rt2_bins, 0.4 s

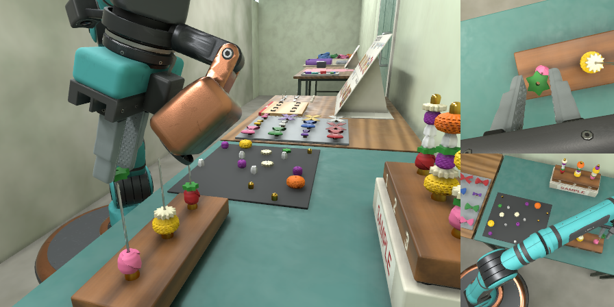R 409 -680 184, -37 6 -93, 16 99 0, 26. Camera 583 -982 301, -15 93 -32, 99 15 -4

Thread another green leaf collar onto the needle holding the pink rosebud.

0 128 128 113 128 128 128 201
